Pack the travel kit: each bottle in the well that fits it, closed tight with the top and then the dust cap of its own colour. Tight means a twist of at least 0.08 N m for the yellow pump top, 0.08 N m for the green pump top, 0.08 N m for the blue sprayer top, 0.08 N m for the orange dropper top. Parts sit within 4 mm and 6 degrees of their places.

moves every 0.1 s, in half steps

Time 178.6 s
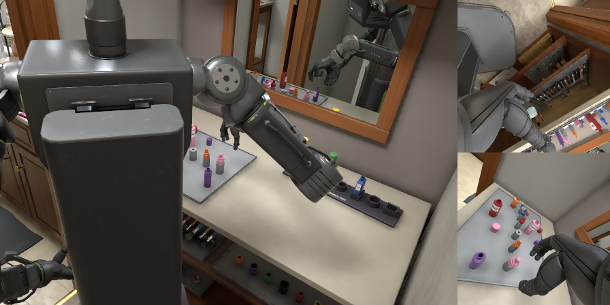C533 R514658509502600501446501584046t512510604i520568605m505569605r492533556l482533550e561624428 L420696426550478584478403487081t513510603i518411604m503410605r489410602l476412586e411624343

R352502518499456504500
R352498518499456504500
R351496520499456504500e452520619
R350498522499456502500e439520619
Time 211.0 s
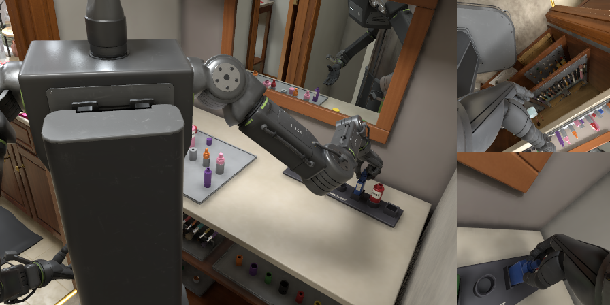C533 R623671495499600499599501515018t511523605i520553606m505553605r492535547l482535543e566617424 L420696426550478584478403487081t513510603i518411604m503410605r489410602l476412586e411624343

R496498499500378500500t500498500i500502500m500503500
R496496499500372500500t500495500i500508500m500506500r500499501l500500501e520450456
R498496499502370501500t501496500i500506500r500499505l500498505e521458481
R500494500504370501500m500504500l500499504
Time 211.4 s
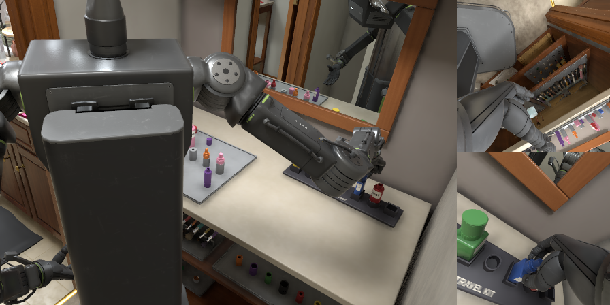C533 R622671495499600497567503575028t512519604i520560606m505559605r492534549l482534545e569609416 L420696426550478584478403487081t513510603i518411604m503410605r489410602l476412586e411624343

R501494503504370499500l500500502
R503494503504368499500r499501503l500500501
R500496506504368501500r499500504l501499503
R498494508506386502500r500500502l500500501
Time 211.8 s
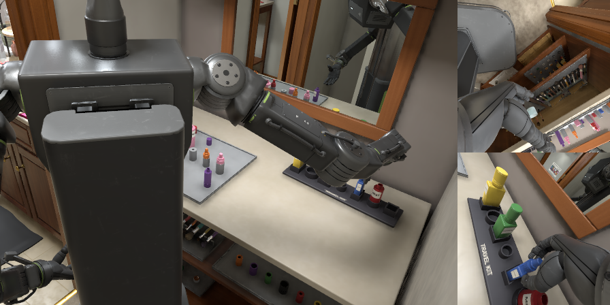C533 R623671494500600497500503600030t512518604i520561605m505560605r492534554l482533548e571608425 L420696425550478584478403487081t513510603i518411604m503410605r489410602l476412586e411624343

R496492507506424502500r500500502l500500501
R495492503l500500501
hold
hold
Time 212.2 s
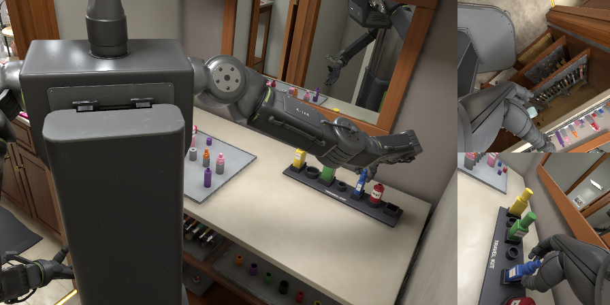C533 R622670495500600500467500594030t512518604i520561605m505560605r492534556l482533550e573606437 L420696426550478584478403487081t513510603i518411604m503410605r489410602l476412586e411624343

hold
hold
hold
Rt500504500i500494500m500495500
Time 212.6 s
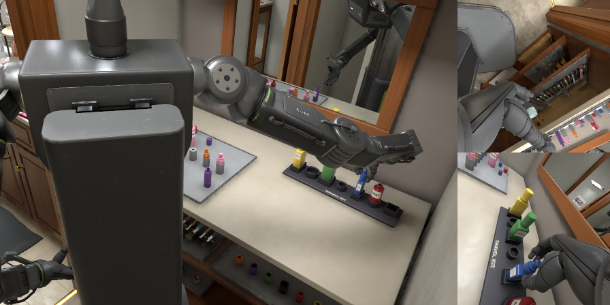C533 R622670495500600500467500594030t512518604i520561605m505560605r492534556l482533550e573606437 L420696426550478584478403487081t513510603i518411604m503410605r489410602l476412586e411624343

hold
Rt500504500i500494500m500495500
Rt500504500i500494500m500495500
Ri500494500m500495500
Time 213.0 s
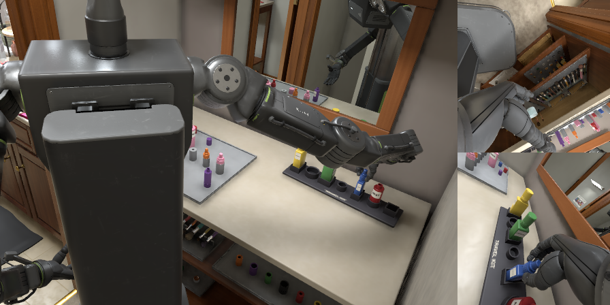C533 R622670495500600500467500594019t512523604i520553606m505554605r492534556l482533550e573606437 L420696426550478584478403487081t513510603i518411604m503410605r489410602l476412586e411624343

Rt500501500i500494500m500495500
R498500499498520499500t500503499i499498499m500499499
R498502499498560499500t501510497i499496498m500497498r500500498l501500499e498506422
R499500497498598499500t502517495i498494497m500495497l501500498
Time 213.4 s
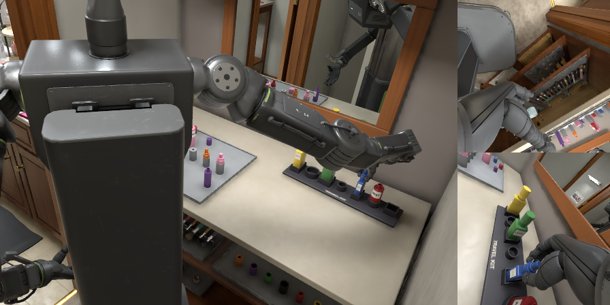C533 R623671495500600498477501597016t512523604i520551605m505552605r492534555l482533549e572607433 L420696426550478584478403487081t513510603i518411604m503410605r489410602l476412586e411624343

R499498497501618498500t502517495i498492497m499493497r500500497e492494386
R496498499503624499500l500500498
R495498503504622499500r500500498l500500498
R494498505504620499500i499491497r500500498
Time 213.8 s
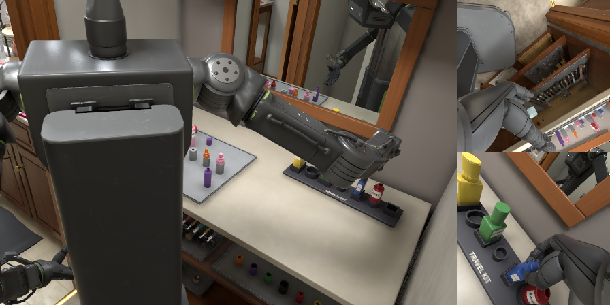C533 R623671494499600497542503591014t512525604i520551605m505552605r492534552l482533547e572605418 L420696425550478584478403487081t513510603i518411604m503410605r489410602l476412586e411624343

R494498505505624497500r500500498l500501498
R497498503501630496500
R499498502501636496500r500500498l500501498
R501498503499634496500
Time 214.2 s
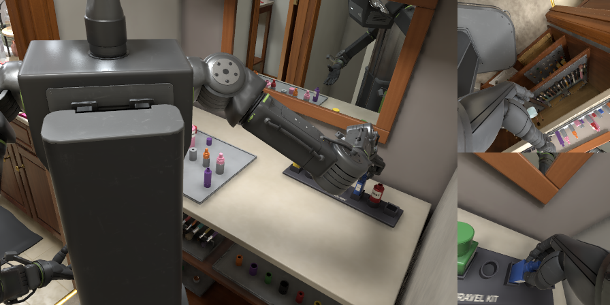C533 R622671495498600499591502542014t512525604i520550605m505552605r492534550l482534545e569611419 L420696426550478584478403487081t513510603i518411604m503410605r489410602l476412586e411624343

R501498503499600496500r500501498l500501498
R499496502499558496500
hold
Rt503515495r500501499
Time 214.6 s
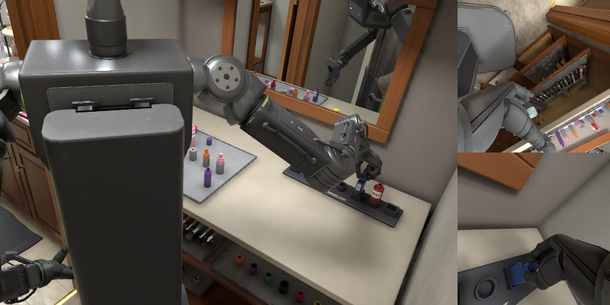C533 R622671495499600500600501499014t512525604i520550605m505552605r492535548l482535543e567616426 L420696426550478584478403488081t513510603i518411604m503410605r489410602l476412586e411624343

hold
hold
hold
R499500502500492500500t501508498i499495499m500496499
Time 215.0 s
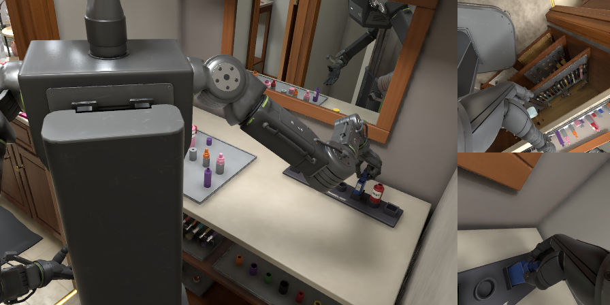C533 R622670495500600500600500499014t512525604i520550605m505552605r492535548l482535543e567616426 L420696426550478584478403487081t513510603i518411604m503410605r489410602l476412586e411624343

R500500500500480500500t500501500i500499500m500499500
R500500500500444500500t500499500i500501500m500501500
R498498499500410500500t500499500i500501500m500502500
R498496499500384500500t500498500i500502500m500502500
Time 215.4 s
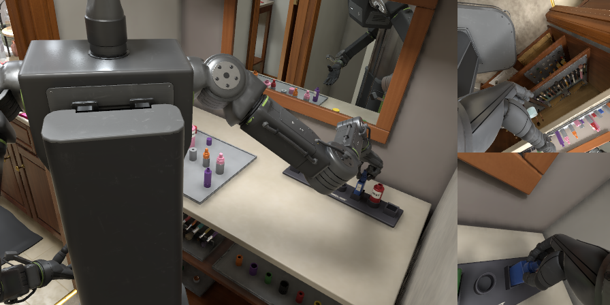C533 R623671495499600500597501523018t512523604i521552606m504553605r492535548l482535543e568615422 L420696426550478584478403487081t513510603i518411604m503410605r489410602l476412586e411624343

R496496499500372500500t500498500i500503500m500503500e511464451
R499496497500370500500t500495500i500508499m500505500r500499502l500499501e508474473
R498498499503370499500t500496500m500505500r500499504l500498504
R500496500504370499500t500498500i499504500m501504500r500499503l500499504
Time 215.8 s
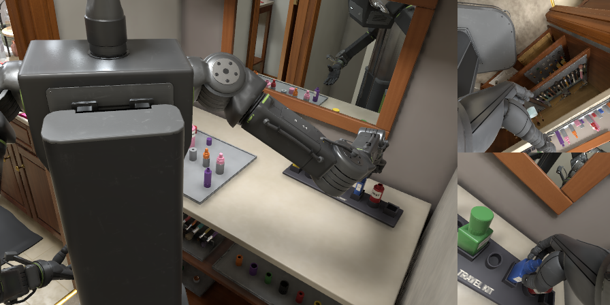C533 R622671495499600497558503581027t512519604i521559605m504558605r492534550l482534544e569609416 L420696425550478584478403487081t513510603i518411604m503410605r489410602l476412586e411624343

R501496503504368499500r500499505
R500494506504368501500l500500501
R498496506504374501500r500500503l500500501
R496494505504408501500l501499503
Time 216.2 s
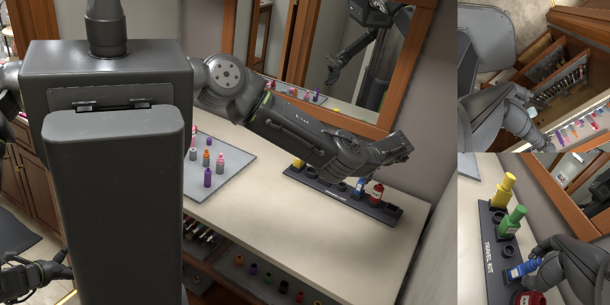C533 R623671495500600498489502599029t512518604i520560605m505560605r492533554l482534547e572608429 L420696426550478584478403487081t513510603i518411604m503410605r489410602l476412586e411624343

Rr500500501
R496492501502480501500
hold
hold
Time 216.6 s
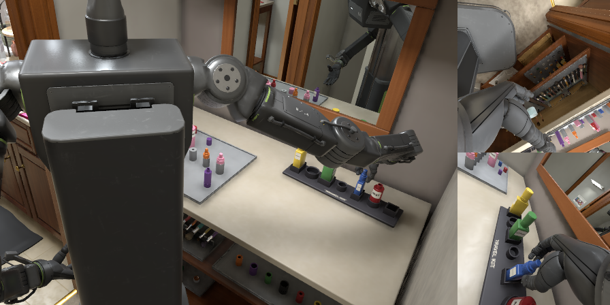C533 R622670495500600500467500594029t512518604i520560605m505560605r492533555l482533550e572607437 L420696426550478584478403487081t513510603i518411604m503410605r489410602l476412586e411624343

hold
R497500501
Rt500504500i500495500m500495500
hold
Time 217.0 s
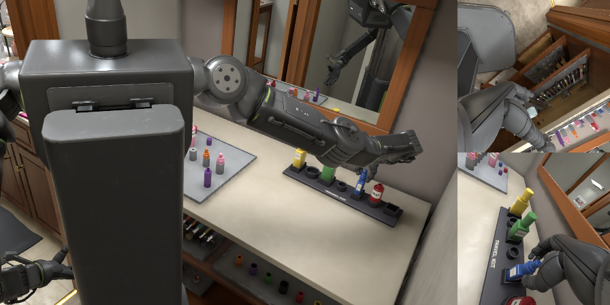C533 R622671495500600500467500594027t512519604i520559606m505559605r492533555l482533550e572606437 L420696426550478584478403487081t513510603i518411604m503410605r489410602l476412586e411624343

Rt500504500i500494500m500495500
Rt500503500i500494500m500495500
Rt500503500i500494500m500495500
Rt500501500i500498500m500495500
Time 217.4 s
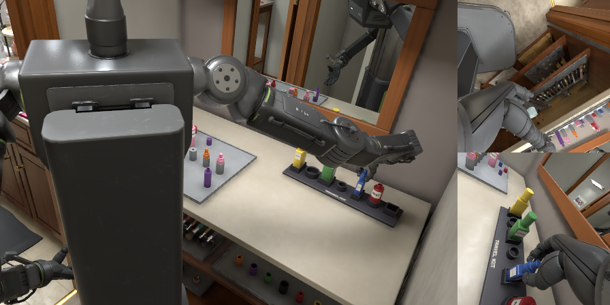C533 R622670495500600500467500594017t512523604i520552606m505553605r492533555l482533550e572606437 L420696426550478584478403487081t513510603i518411604m503410605r489410602l476412586e411624343

R497500501498524499500t501502499i500497499m500499499
R498500499498564499500t501509498i499495498m500497498r500500499l500500499e496510415
R499500497498602499500t502515495i499493497m499495497r500500497l500500498
R497498497501620498500t502516496i499493498m499494498e492498386
